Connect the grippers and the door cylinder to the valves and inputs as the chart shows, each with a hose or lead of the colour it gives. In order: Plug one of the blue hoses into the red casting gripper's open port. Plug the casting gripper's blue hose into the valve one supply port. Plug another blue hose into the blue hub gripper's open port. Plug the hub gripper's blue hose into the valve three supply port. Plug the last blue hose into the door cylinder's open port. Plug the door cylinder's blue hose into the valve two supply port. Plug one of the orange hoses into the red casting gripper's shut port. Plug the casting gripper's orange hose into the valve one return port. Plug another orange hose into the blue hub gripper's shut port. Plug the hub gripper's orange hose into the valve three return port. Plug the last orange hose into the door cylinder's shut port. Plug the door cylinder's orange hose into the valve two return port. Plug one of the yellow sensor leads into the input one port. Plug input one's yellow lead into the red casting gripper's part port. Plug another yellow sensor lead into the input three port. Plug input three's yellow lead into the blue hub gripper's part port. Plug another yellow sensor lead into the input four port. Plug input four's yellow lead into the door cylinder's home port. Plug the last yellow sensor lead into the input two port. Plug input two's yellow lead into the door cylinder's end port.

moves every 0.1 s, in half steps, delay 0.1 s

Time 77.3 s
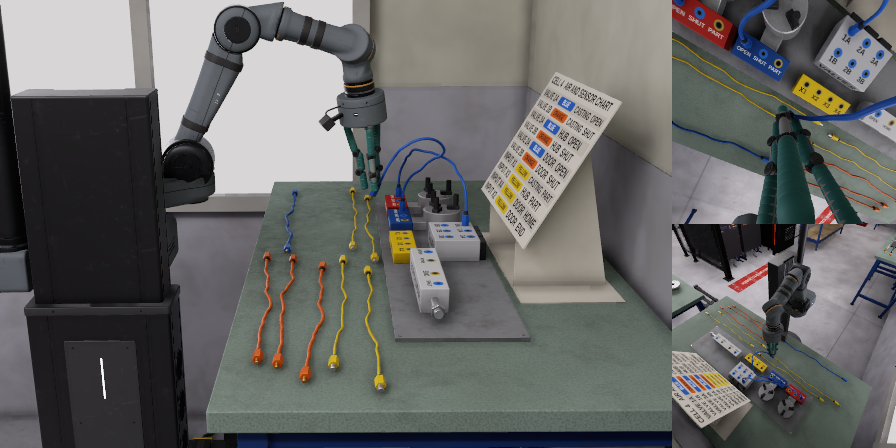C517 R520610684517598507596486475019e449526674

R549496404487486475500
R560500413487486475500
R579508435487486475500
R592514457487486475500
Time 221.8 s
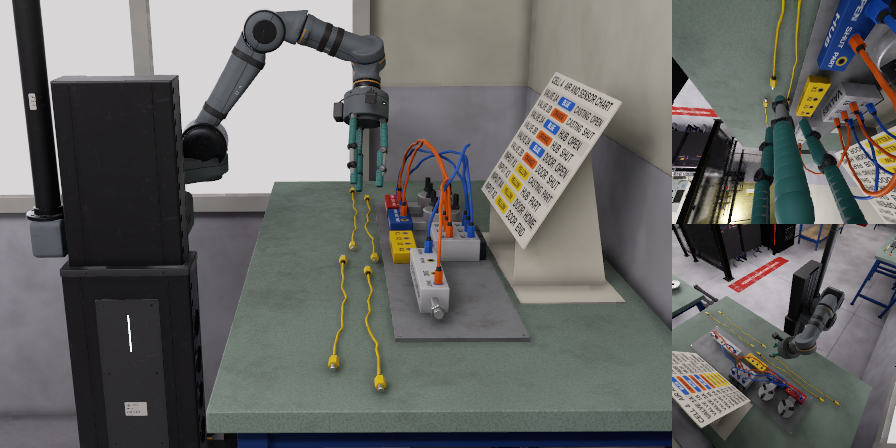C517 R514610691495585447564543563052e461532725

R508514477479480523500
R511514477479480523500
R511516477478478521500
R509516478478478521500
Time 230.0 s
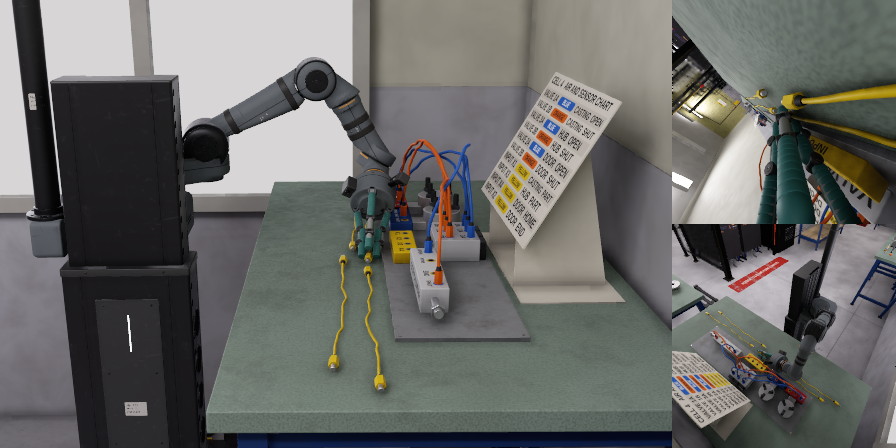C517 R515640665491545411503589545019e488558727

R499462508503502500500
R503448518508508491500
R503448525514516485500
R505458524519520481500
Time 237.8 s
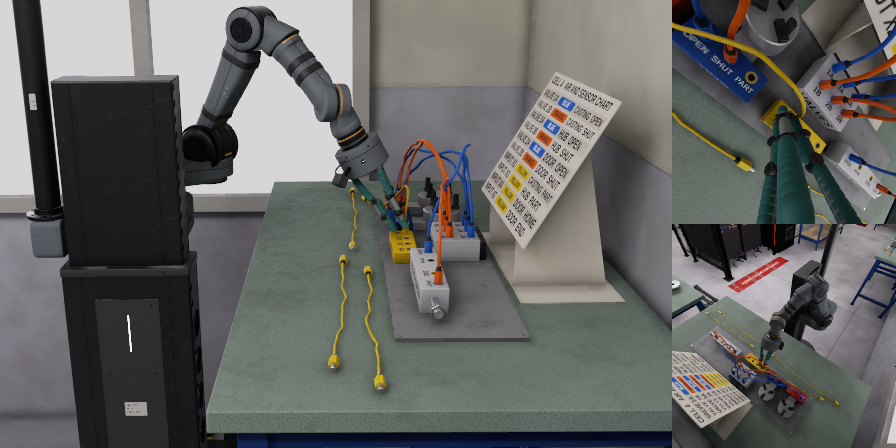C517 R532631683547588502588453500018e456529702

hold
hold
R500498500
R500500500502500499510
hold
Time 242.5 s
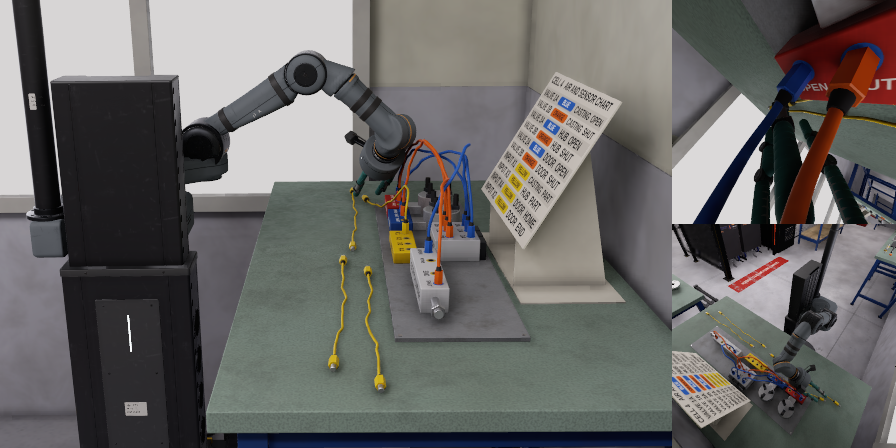C517 R518633771481561577514579440052e484553718

hold
hold
R500500500500500500476
hold
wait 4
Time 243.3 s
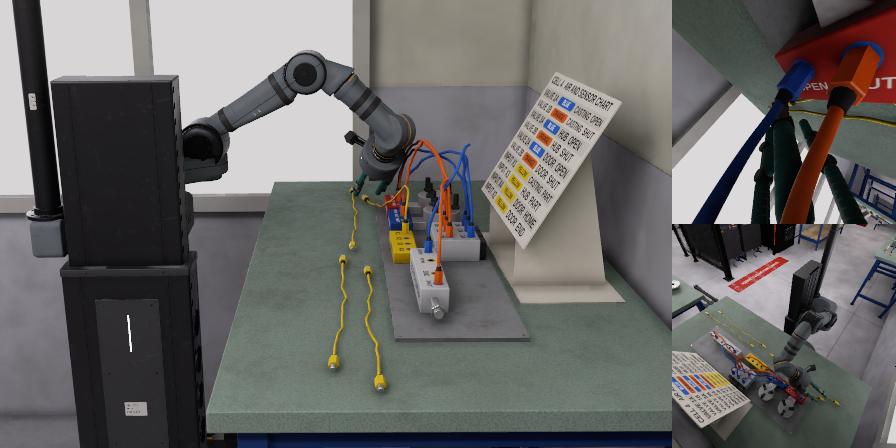C517 R518633772481562577514579440048e484553718

hold
hold
hold
hold
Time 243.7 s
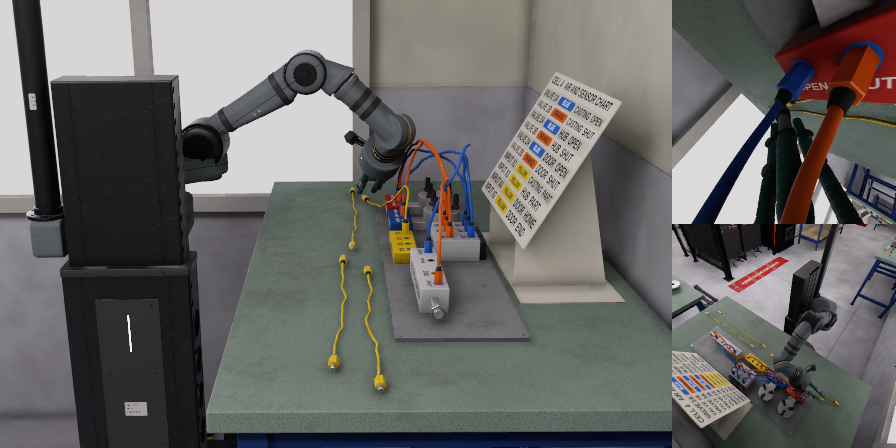C517 R518633772481562577514579440028e484553718

R500508503
R498520507502500499500
R497526512
R501524514
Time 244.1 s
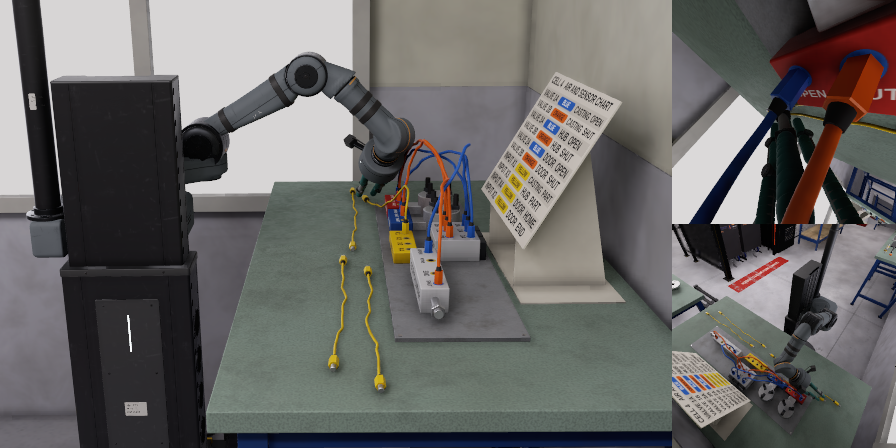C517 R518636773481561577514579441028e484554719

R502522513500500500500
R504518512
R503510508
R502508506
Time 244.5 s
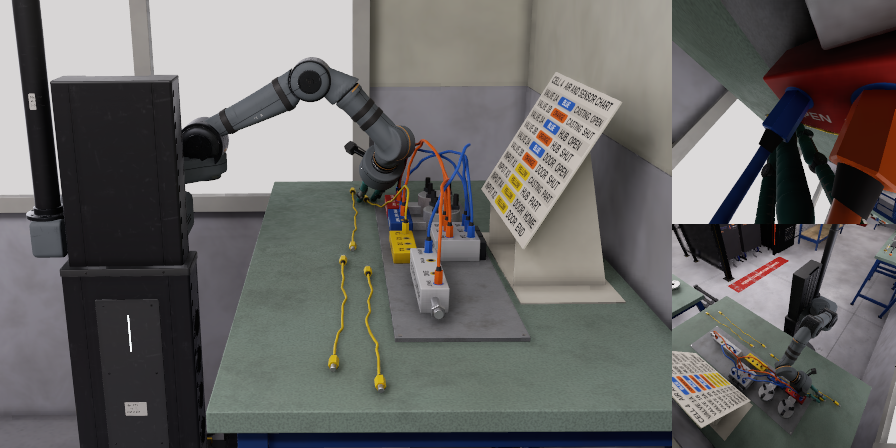C517 R518639775481561577514579441028e486558720

hold
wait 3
R501508504499502498500
R500508503497504500472
hold
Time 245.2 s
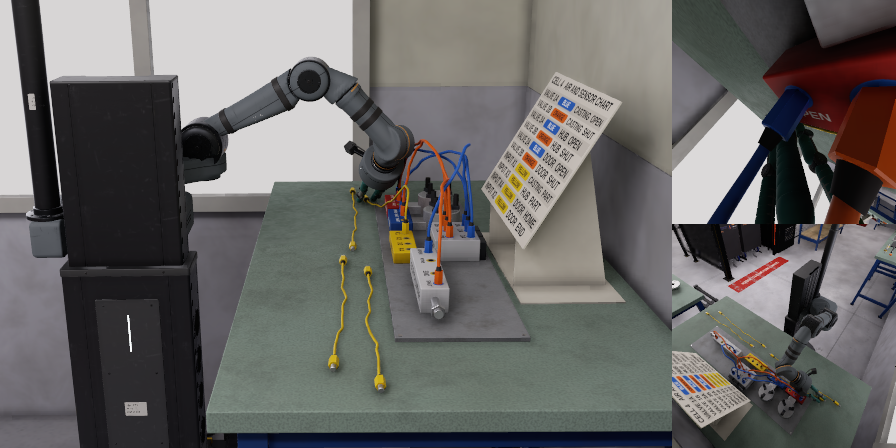C517 R518639775482561577513579440027e485557720

R500510503
R500508503
hold
hold
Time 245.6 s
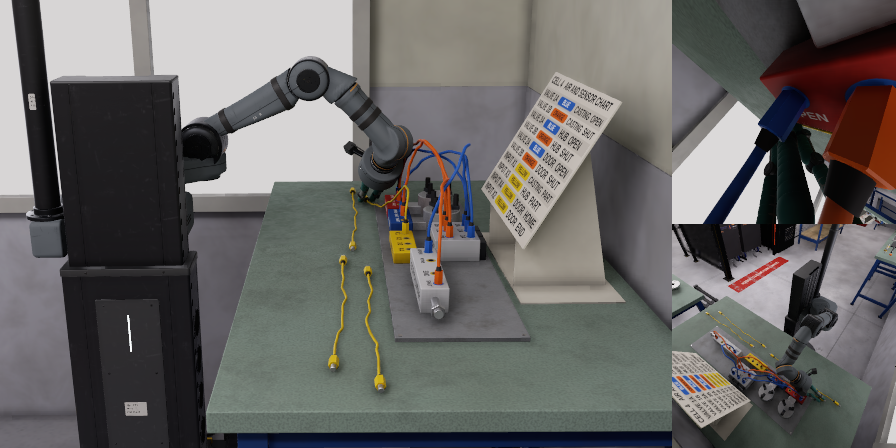C517 R518640775483562577513579440019e485557720

hold
hold
hold
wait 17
R499484498
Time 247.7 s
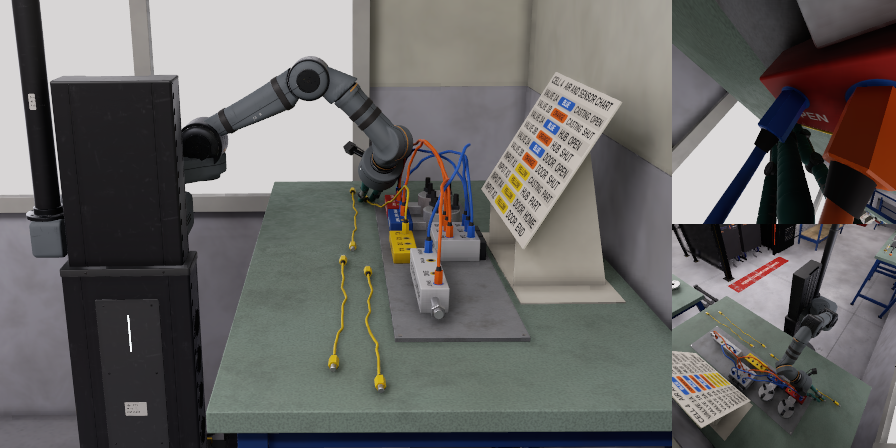C517 R518640775483562577513579440019e485557720

R498462494499498498500
R500442480492494493500
R502436469485488486500
R503446470481482481500
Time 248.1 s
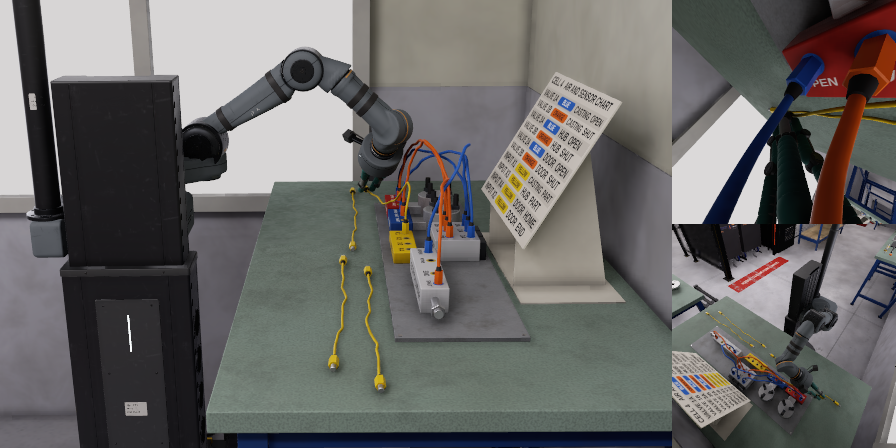C517 R518629771483567572520574436019e480549720

R503462478479480478500
R503472478479480478500
R502476476479480478500
R503478473476480478500
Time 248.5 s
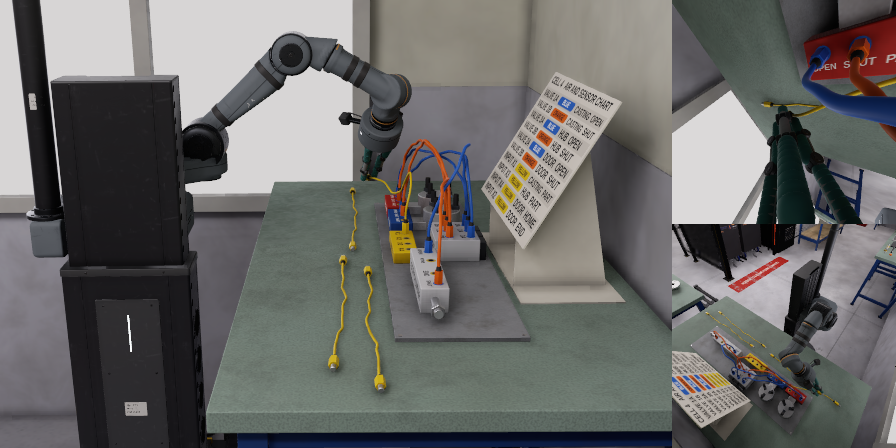C517 R519622766485579560539560430019e475543722

R501480474476480478500
R500484473478480477500
R500486473478480477500
R500486473476482478500
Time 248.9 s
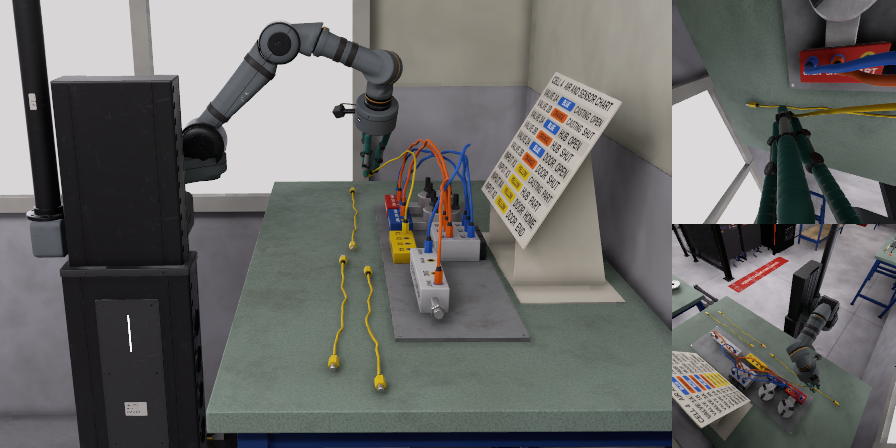C517 R519618759494591542561536430019e466536726

R498488474477482479500
R498490474477480479500
R499490471476480478500
R497492472478480477500
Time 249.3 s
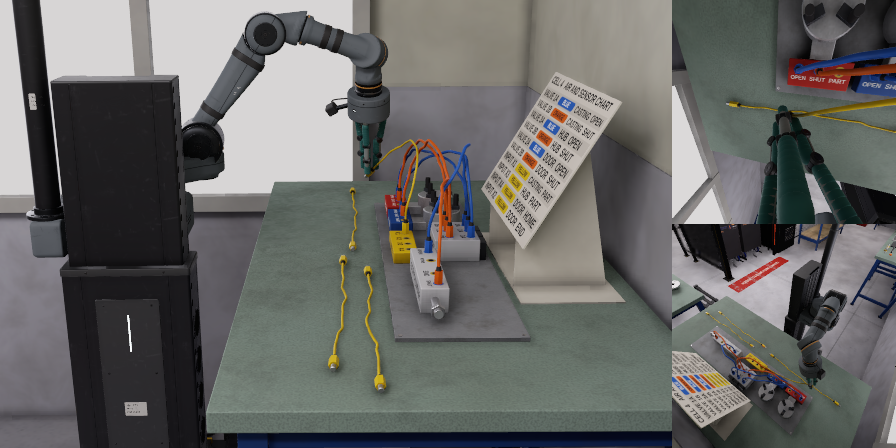C517 R519615753505597525575513436019e458532729

R495494474478480477500
R497494472476482478500
R497494472476482478500
R499496471476480478500
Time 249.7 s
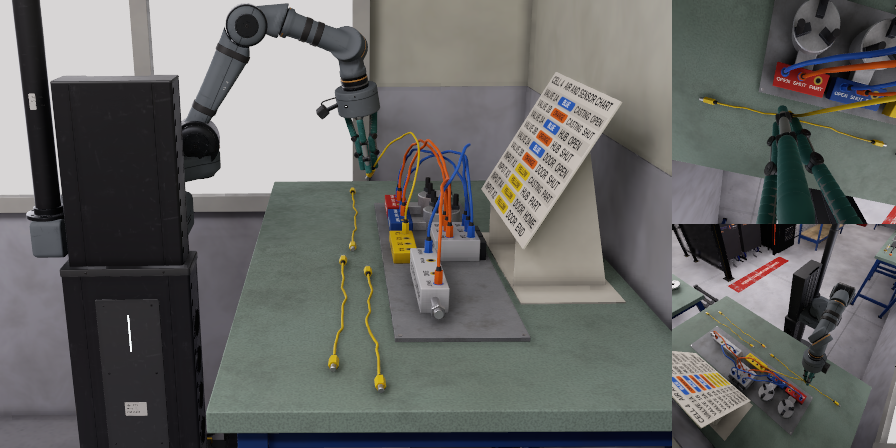C517 R518614747519598511585489448019e447528732

R499496471476480478500
R500498473476482478500
R503498473476482478500
R505500474476482478500
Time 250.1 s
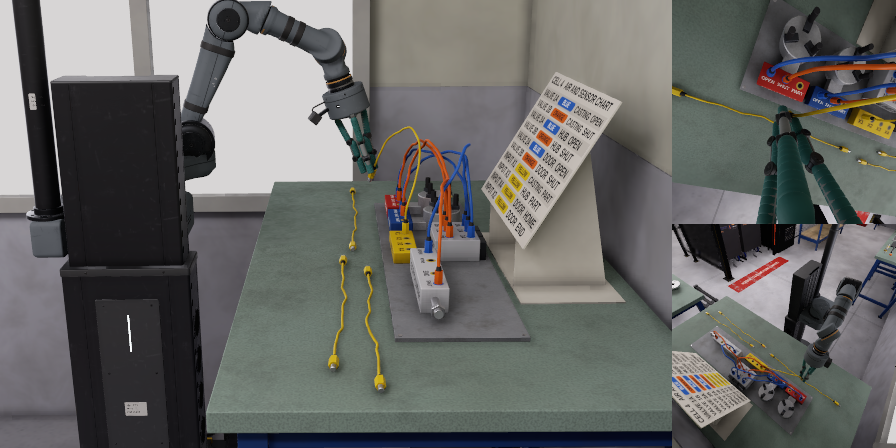C517 R518614741536593498587466465019e437525734

R510504473476482478500
R519510479478482477500
R531516488479482478500
R548524494484488485500
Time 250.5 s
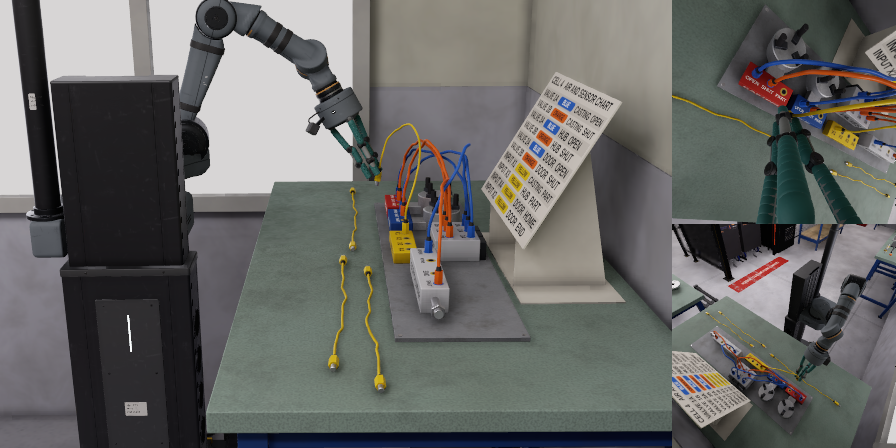C517 R522615737550586491584449482019e432524736

R560530501491494492500
R554528500
R539520499
R519510499
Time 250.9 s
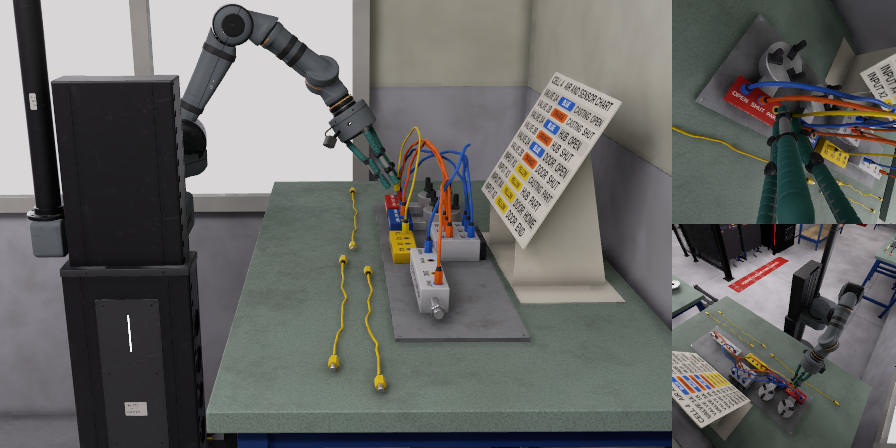C517 R533621737555583488582444490019e441528738

hold
R502500499
hold
hold
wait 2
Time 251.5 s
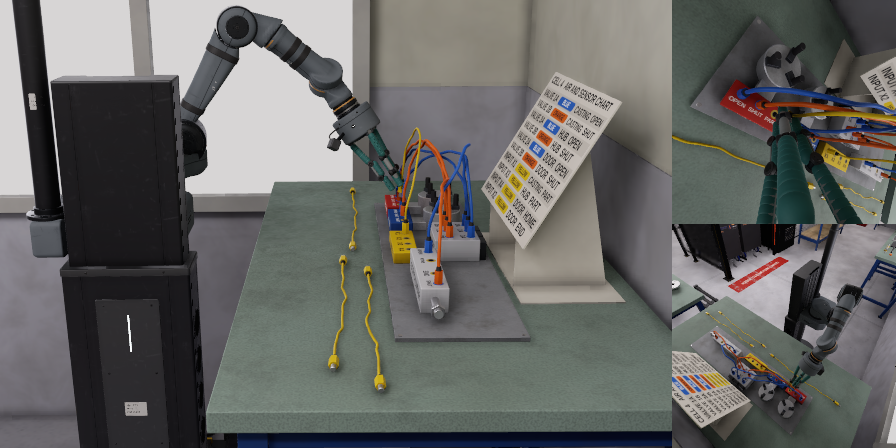C517 R534622737555583488582444489019e443530738

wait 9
R500508500501500502500
R500516500
R502520499501500502500
R500516500
R500514500
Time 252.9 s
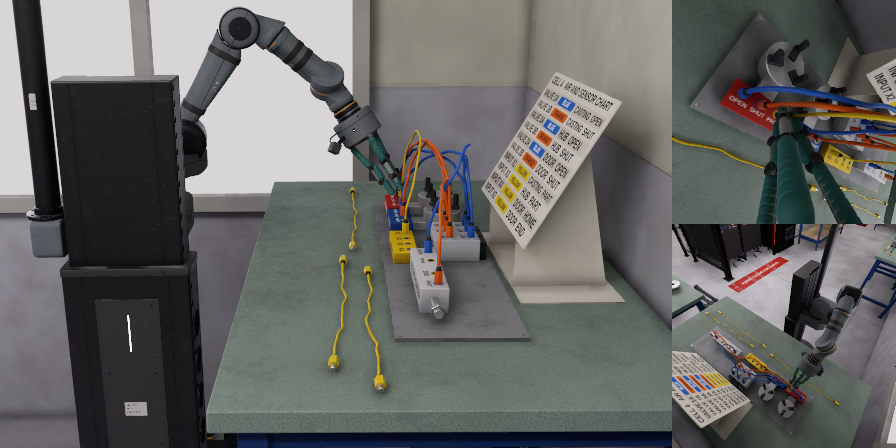C517 R534625737554583489583445489019e445531738

R500512500
R498508501
R496506501
R496506501
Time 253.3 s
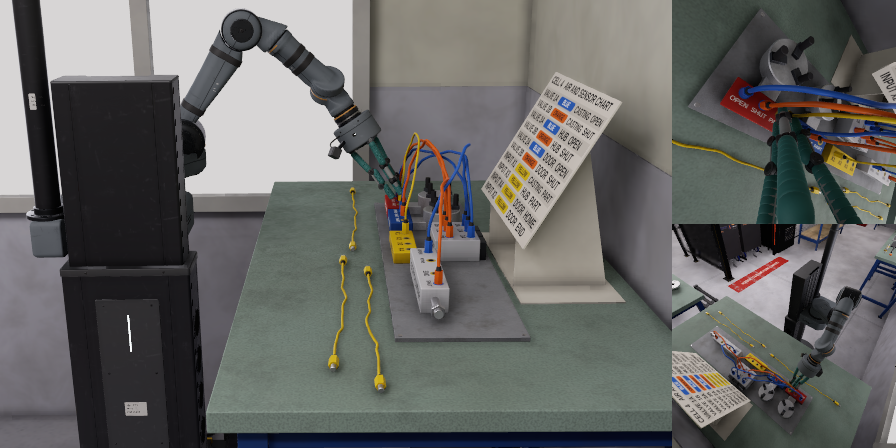C517 R534627737555583489582444489019e446532739

R494506499
R494506499
hold
R496506501
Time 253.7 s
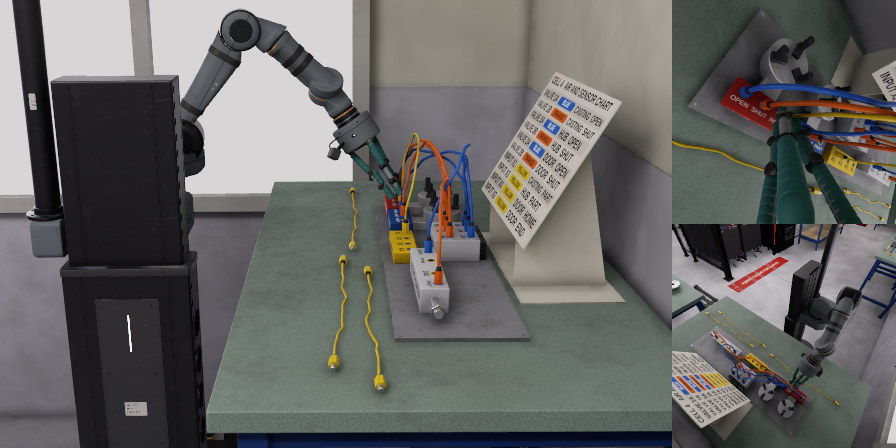C517 R534627737555583489582444489019e445532739

hold
hold
hold
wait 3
R494516499
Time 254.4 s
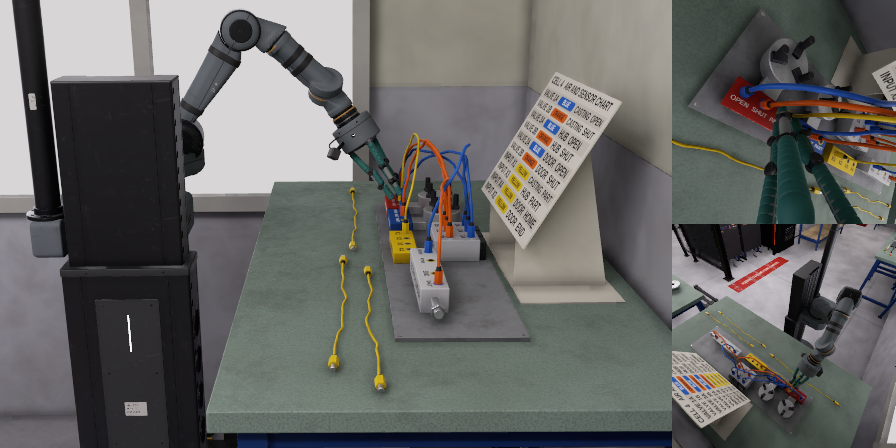C517 R534627737555583489582444489019e445532739

R493528500
R493528500
R493530500
hold
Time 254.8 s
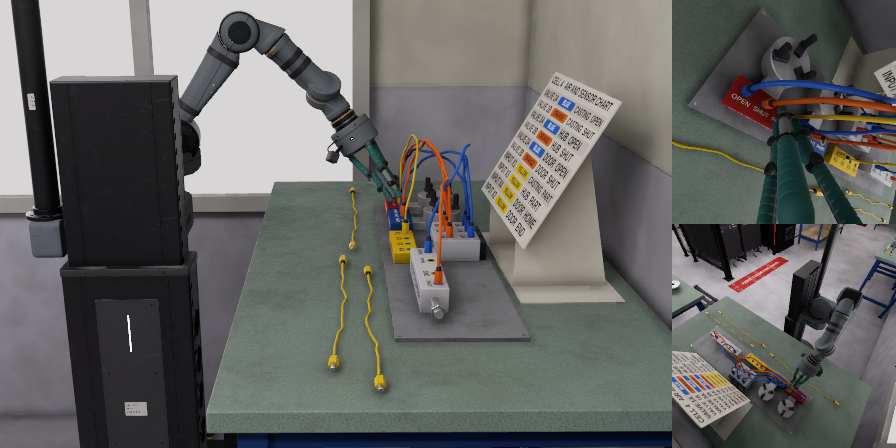C517 R533630737556582489581443489019e445533740

R496524501
hold
hold
R497514500
R497502500
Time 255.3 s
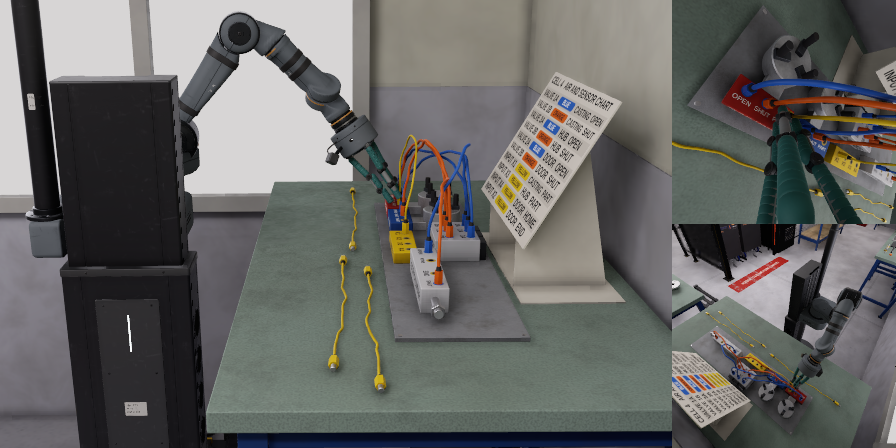C517 R533630737556582489581443489019e445533740

R497498500
R497496500
hold
hold
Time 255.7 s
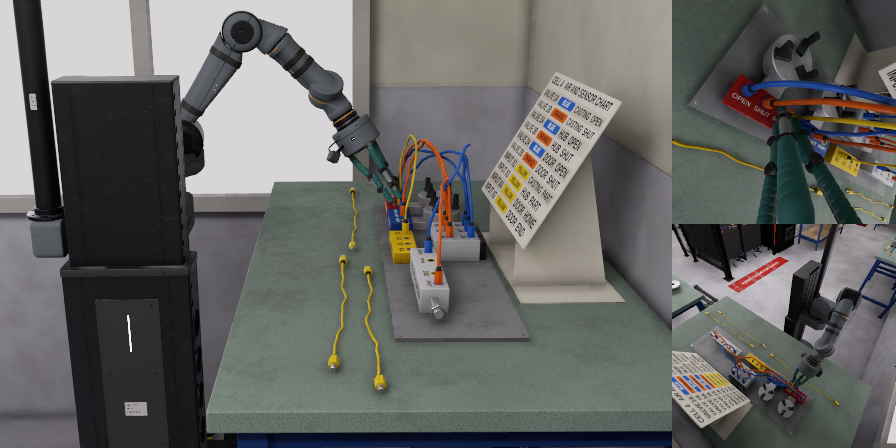C517 R533630737554583489583445489019e446532739

hold
hold
hold
R497498500
R497500500500500500510
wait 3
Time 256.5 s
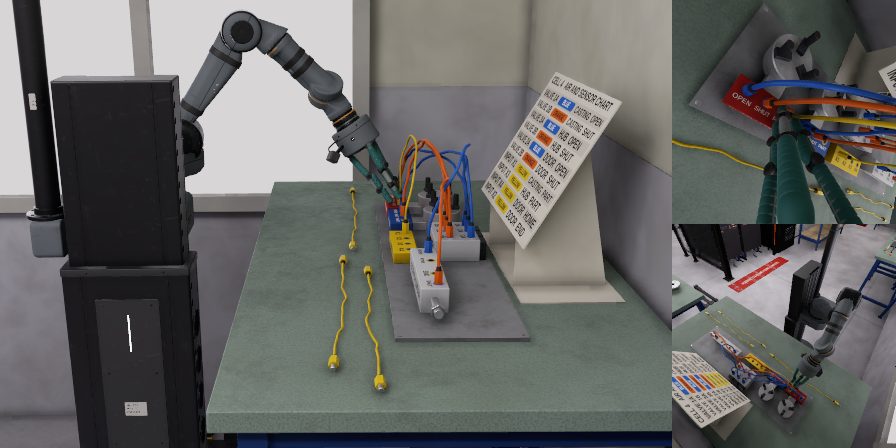C517 R533630737554583489583445489023e446532739

hold
R500502500
hold
hold
hold
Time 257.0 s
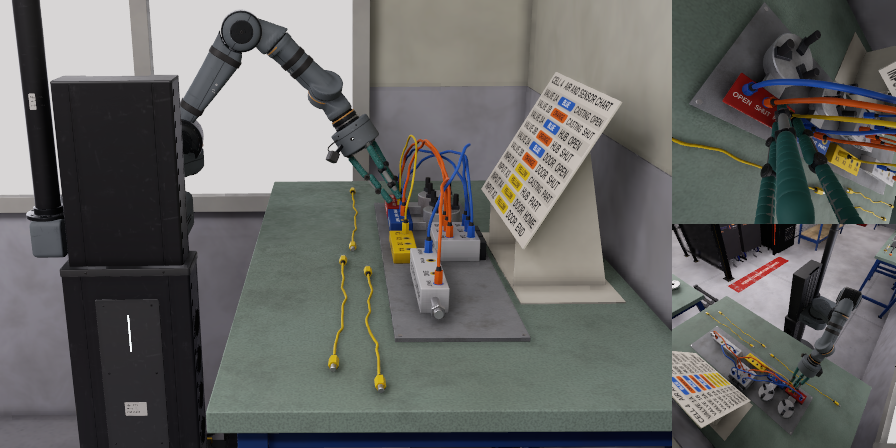C517 R533630737554583489583445489028e446532739

hold
R479490498
R456478498498498501500
R440464489495494506500
R436462480489490513500
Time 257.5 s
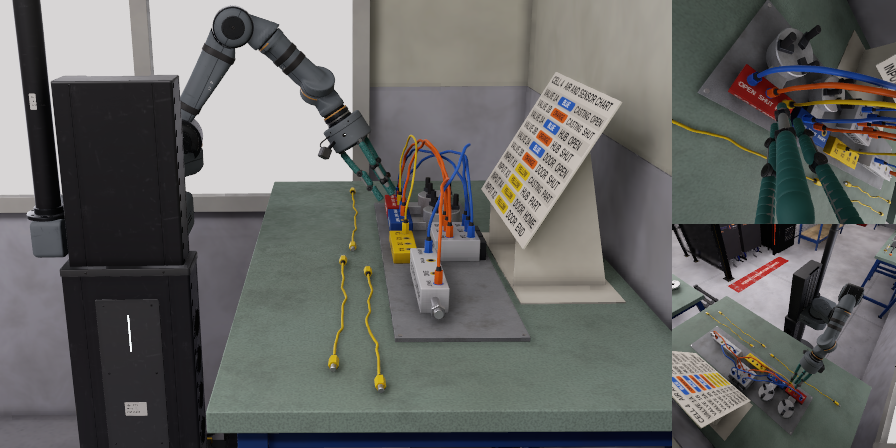C517 R525625736553584489584446492029e438528738

R451470477485484521500
R467478479482480526523
R477484479482480526500
R481484477482480526500
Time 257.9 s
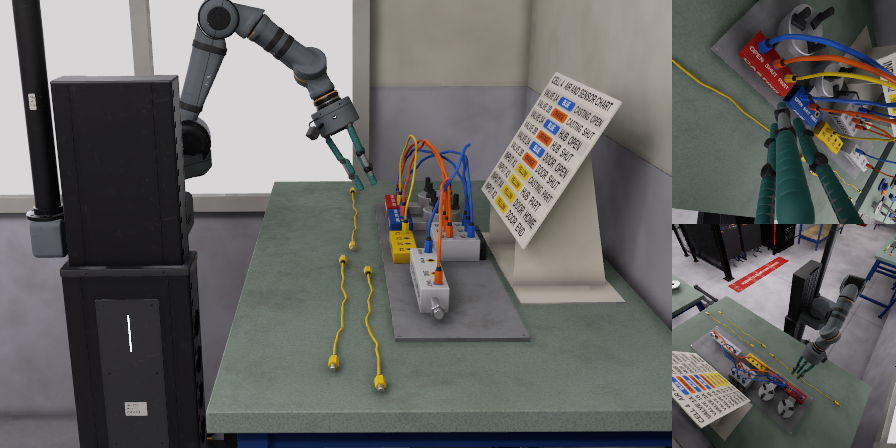C517 R517619732543589485590458507032e434525735

R482482476480478527500
R485482473480478527500e522506499
R487486472481480524500
R487486472481480524500
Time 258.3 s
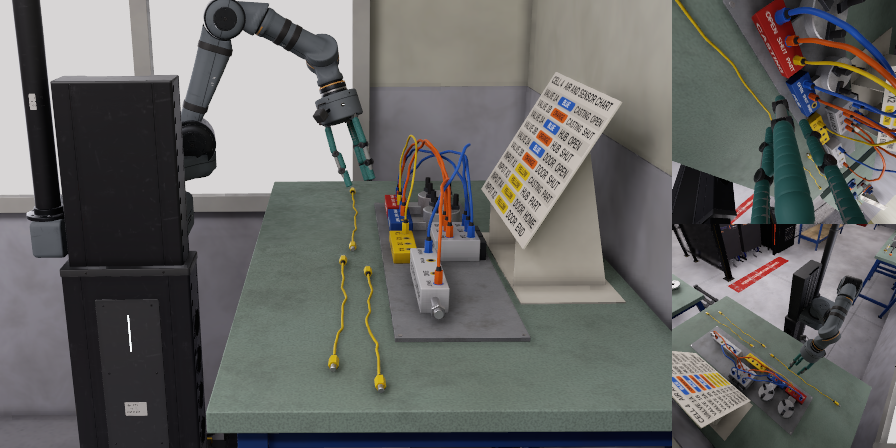C517 R513616726528593477594478527052e437525734

R489486468481480524500
R492490466481480524500
R494492468479480525500
R495492469479480525500
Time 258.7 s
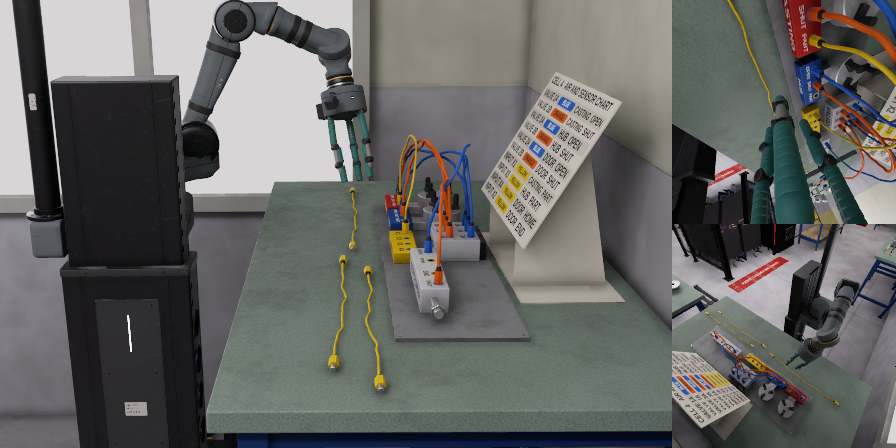C517 R510612718513593466589504545052e445527733

R496492468481480524500
R498494467481480524500
R500498466481480524500
R501500467481480524500
